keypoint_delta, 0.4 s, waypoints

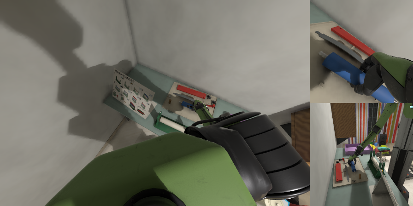R 358 883 387, -1 100 -1, 43 1 90, 37, tips 15 20 124, 23 72 125, 7 72 125, -10 41 58. Base. Camera 914, 0 90 44, 100 0 0

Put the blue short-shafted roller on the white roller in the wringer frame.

R498482499507501513494500487t503536488i498481495m499482494r500501499
